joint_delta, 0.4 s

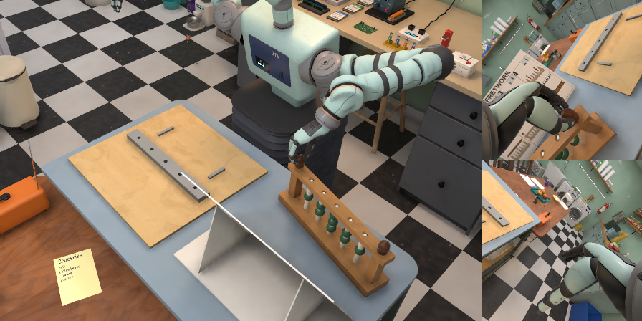R joints 54 139 -19 113 148 -74 40, 411 -375 293, 0 0 -100, 100 0 0, 81, tips 13 -10 103, 18 89 104, 3 90 105. L joints 79 133 -59 128 131 -56 21, 402 393 167, 0 0 -100, -97 24 0, 18, tips 12 -24 104, 18 -54 106, 3 -54 105. Torso joints 159. Base. Camera 1132 942 993, -50 -53 -69, -75 66 4

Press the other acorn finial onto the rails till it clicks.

R498500502499500500501500 L497494499495497501499482t502482494i499513495m501507497 B500500500
